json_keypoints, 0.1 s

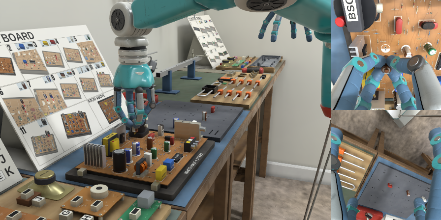R 286 49 210, 0 0 -100, 0 100 0, 126, tips 0 -73 123, 72 0 123, 0 72 123, -72 0 123. L 383 576 57, -1 0 -100, -47 -88 0, 6, tips 0 10 122, 9 0 123, 0 -10 123, -11 0 123. Base. Camera -154 1114 296, 62 -74 -27, -77 -64 0
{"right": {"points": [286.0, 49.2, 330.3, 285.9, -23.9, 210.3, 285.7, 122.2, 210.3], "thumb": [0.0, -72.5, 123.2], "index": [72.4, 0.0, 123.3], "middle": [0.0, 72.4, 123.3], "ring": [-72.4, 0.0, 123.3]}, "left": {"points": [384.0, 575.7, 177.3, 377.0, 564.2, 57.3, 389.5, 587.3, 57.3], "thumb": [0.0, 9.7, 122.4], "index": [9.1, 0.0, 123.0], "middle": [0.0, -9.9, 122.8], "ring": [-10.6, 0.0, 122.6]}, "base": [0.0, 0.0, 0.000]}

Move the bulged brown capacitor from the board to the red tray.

{"right": {"points": [286.1, 49.1, 330.3, 286.0, -23.8, 210.3, 285.9, 122.3, 210.4]}, "left": {"points": [390.1, 569.7, 207.0, 385.5, 560.9, 87.0, 395.0, 578.5, 87.0], "thumb": [0.0, -6.8, 112.4], "index": [-14.9, 0.0, 105.0], "middle": [0.0, 14.1, 105.8], "ring": [13.4, 0.0, 105.6]}}
